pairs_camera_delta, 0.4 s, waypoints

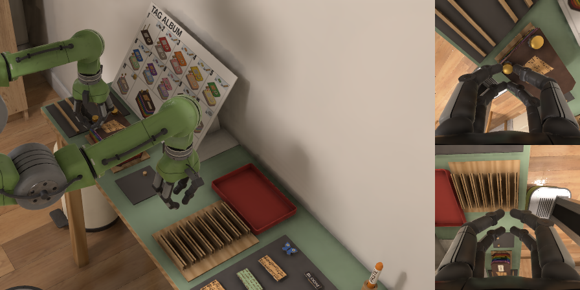R -95 120 1420, -8 71 70, -81 37 -46, 8, tips 19 -12 146, 18 12 146, -18 12 147, -18 -12 147. L -343 -66 1702, -8 72 69, 98 17 -6, 15, tips 18 15 146, 18 -15 146, -18 -7 146, -18 5 147. Base. Camera 1239, 8 -71 -70

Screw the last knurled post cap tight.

R: position x=+0 y=+0 z=+0 rotation rx=+0.0 ry=+0.0 rz=+0.0 thumb thumb_x=+0 thumb_y=+0 thumb_z=+0 index index_x=+0 index_y=+0 index_z=+0 middle middle_x=+0 middle_y=+0 middle_z=+0 ring ring_x=+0 ring_y=+0 ring_z=+0 | L: position x=-9 y=-4 z=+3 rotation rx=-2.5 ry=+26.0 rz=+24.7 grip=-15 thumb thumb_x=+0 thumb_y=-13 thumb_z=-5 index index_x=+0 index_y=+19 index_z=-8 middle middle_x=+0 middle_y=+18 middle_z=-10 ring ring_x=+0 ring_y=-20 ring_z=-11 | base forward=+0 left=+0 turn_left=+0.0
